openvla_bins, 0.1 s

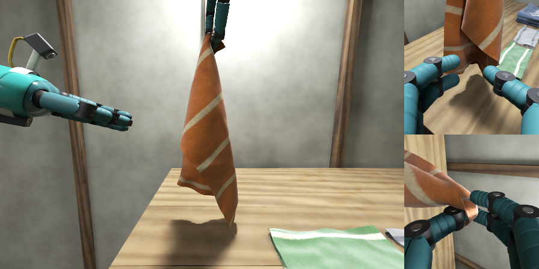R 28 -215 312, -8 43 90, -5 -90 43, 0, tips 0 -4 143, 12 6 145, -12 6 146. L -146 -25 242, 80 26 54, 54 9 -84, 26, tips 0 22 145, 12 -21 147, -12 -21 147. Base. Head 0 6. Camera 1111, 0 -99 -11

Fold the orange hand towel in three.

128 128 128 128 128 128 0 128 128 128 128 128 128 128 128 128 129 134 126 130 130 122 53 128 128 128 128 128 128 128 128 128 128 128 128 128 128
